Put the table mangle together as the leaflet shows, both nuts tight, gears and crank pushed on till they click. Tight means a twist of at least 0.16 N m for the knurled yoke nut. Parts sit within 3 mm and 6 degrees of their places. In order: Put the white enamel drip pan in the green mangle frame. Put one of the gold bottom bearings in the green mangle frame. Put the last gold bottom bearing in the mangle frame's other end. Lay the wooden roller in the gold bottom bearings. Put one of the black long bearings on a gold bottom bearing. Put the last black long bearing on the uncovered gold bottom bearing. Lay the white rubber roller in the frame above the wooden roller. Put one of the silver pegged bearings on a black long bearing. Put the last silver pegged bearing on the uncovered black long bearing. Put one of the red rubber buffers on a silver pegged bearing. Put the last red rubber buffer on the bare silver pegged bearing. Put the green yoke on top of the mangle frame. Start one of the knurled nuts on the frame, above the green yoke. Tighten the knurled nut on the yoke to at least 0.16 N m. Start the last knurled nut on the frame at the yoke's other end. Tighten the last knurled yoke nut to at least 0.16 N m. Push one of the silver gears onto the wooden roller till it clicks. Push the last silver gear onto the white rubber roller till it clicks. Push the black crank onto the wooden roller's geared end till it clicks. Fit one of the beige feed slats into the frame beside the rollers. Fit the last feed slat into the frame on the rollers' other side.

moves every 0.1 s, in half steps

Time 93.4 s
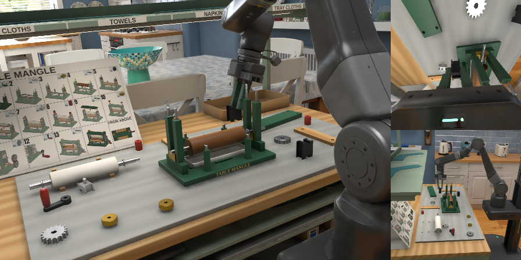C519 R529566498470594488540501409022e554462426

R506442487500538500500
R507444489500538500500
R505446492500538500500
R505448492500538500500
R505448492500538500500
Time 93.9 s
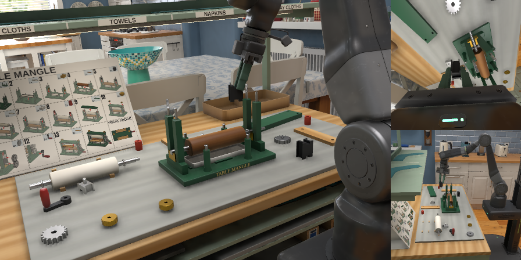C519 R531551496467595499505501400022e558455413

R505448492500538500500
R503448490500538500500
R502452487500538500500
R503456484500538500500
R504462482500538500500
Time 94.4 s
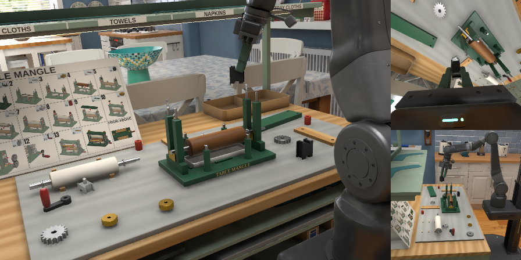C519 R532538493469595511470501405022e561450401

R506470481500538500500
R509482478500538500500
R510492475500538500500
R511498473500538500500
R513500472500538500500
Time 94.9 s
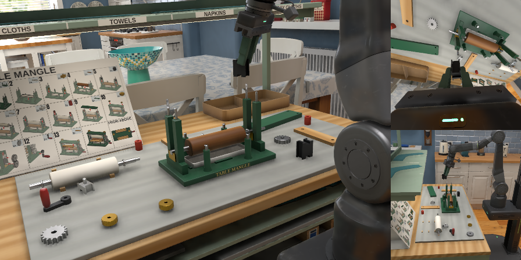C519 R534534487475595521438501422022e564447390

R513498472500538500500
R514496474500538500500
R512498474500536500500
R508504476500530500500
R506512481500522500500
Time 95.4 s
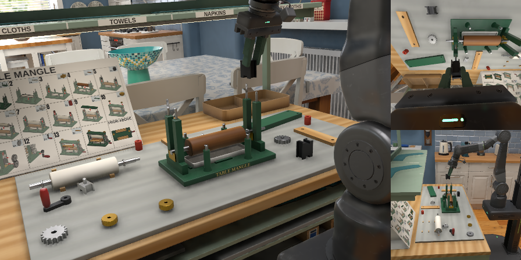C519 R537534481483594528416501446022e567446380

R505518485500514500500
R503522490
R502528493
R501530496
R499530498
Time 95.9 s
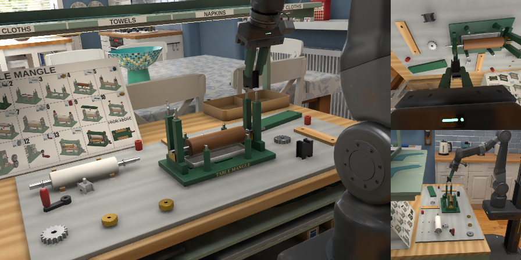C519 R538541478485594529412501452022e566446381

R499526498
R499522498
R501516497
R500510500
R500506500
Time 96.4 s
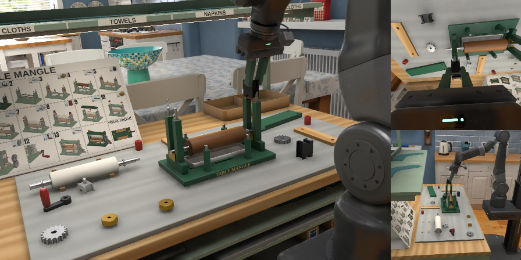C519 R538547478485594529412501452022e565446383

hold
hold
R501498497
hold
R502500499
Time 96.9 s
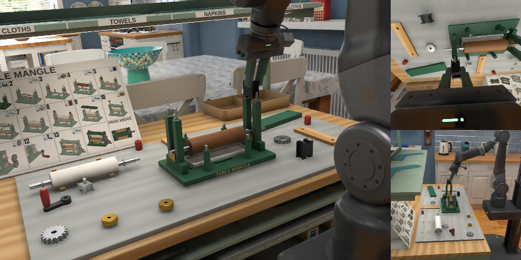C519 R538547478485594529412501452022e565446383

hold
R503502501
R504504501
R504504499
R501504497
